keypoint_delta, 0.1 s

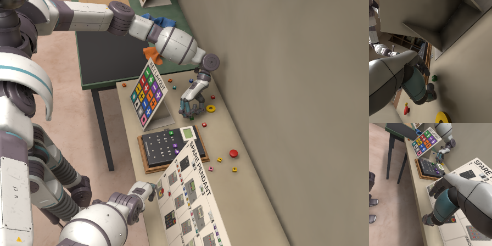R -135 1217 699, 2 100 6, 37 -6 93, 70, tips 21 13 153, 30 103 155, 6 104 155. L 63 1293 1212, 17 87 -47, 78 17 60, 15, tips 24 -34 133, 26 -83 135, 9 -55 93. Base. Camera 2094, 1 74 67, 100 -1 0

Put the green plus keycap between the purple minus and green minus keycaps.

R499500500t500500500i500500500m500500500 L500502500500500500500500500t500500500i500500500m500500500
